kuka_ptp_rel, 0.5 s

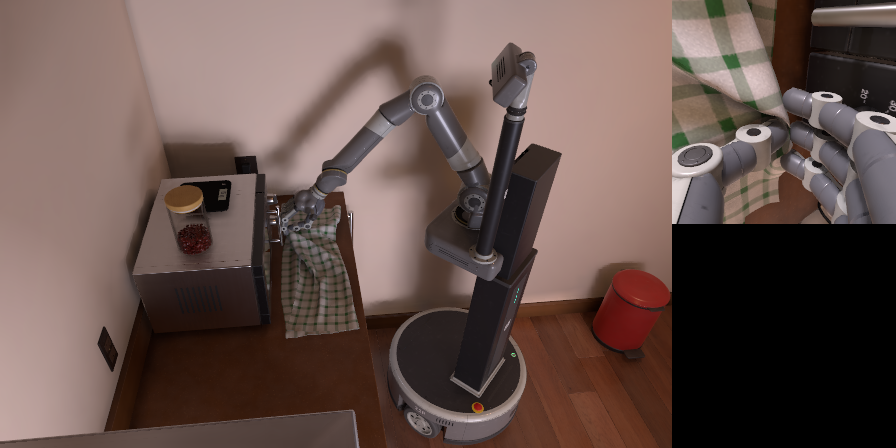R joints -19 27 20 114 -28 4 13, 579 402 978, 43 43 -79, 56 56 61, 0, tips 0 -9 174, 30 7 176, 0 14 178, -30 8 177. Torso joints 754. Camera -479 1373 2166, 50 -58 -64, -77 -64 -1

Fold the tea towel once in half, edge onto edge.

PTP_REL {A1 -3.49, A2 1.71, A3 -4.25, A4 0.70, A5 1.04, A6 -4.02, A7 1.46}
